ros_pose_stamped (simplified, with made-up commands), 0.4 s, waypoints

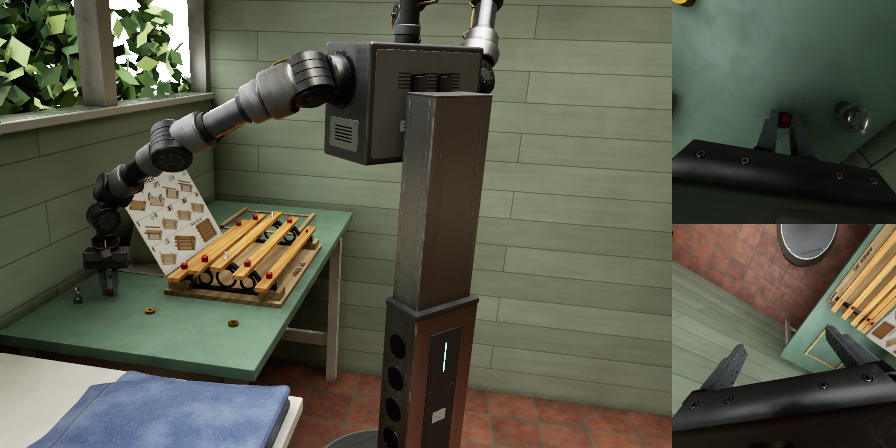R 429 -318 562, 0 0 -100, 0 100 0, 110. L 464 644 4, 0 0 -100, 42 91 0, 17. Base. Camera -1010 917 642, 79 -54 -30, -56 -83 3
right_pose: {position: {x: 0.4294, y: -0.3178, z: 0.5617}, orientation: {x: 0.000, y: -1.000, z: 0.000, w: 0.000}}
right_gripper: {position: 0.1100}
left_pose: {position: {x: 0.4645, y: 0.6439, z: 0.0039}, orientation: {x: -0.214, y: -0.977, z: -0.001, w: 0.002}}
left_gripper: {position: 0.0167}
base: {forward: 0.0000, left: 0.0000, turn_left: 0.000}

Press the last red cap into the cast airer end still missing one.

right_pose: {position: {x: 0.4286, y: -0.3173, z: 0.5621}, orientation: {x: 0.000, y: -1.000, z: 0.000, w: -0.001}}
left_pose: {position: {x: 0.4720, y: 0.5173, z: 0.0832}, orientation: {x: -0.309, y: -0.951, z: -0.001, w: 0.000}}
left_gripper: {position: 0.0000}
